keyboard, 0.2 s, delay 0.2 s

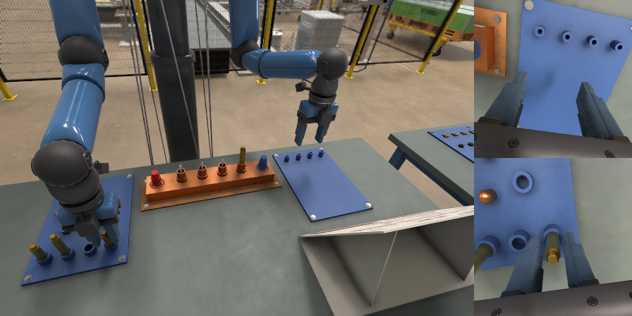R -267 493 284, 0 100 0, 96 0 26, 28. L 242 415 585, 0 100 -1, 96 0 26, 60. Base. Camera 539, 3 65 76, 100 -5 0

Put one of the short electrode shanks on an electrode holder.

R> x21
